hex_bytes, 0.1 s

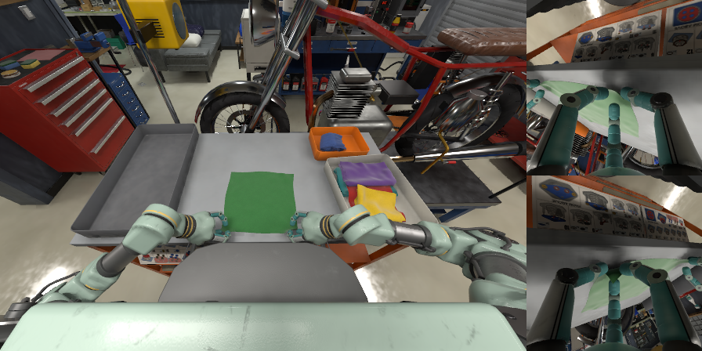R 107 584 223, -44 85 29, -85 -50 17, 21, tips 0 -19 147, 15 9 146, -15 9 147. L -136 583 222, 43 86 28, -84 50 -22, 21, tips 0 19 146, 16 -9 146, -16 -9 146. Base. Head 0 52. Camera 1490, 0 79 61, 100 0 0

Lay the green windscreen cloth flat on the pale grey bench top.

800800800800800800C458008278037D97E08008237F1802800800800800800800C558007DF8017EE8097FE82380F7FB800800800800800
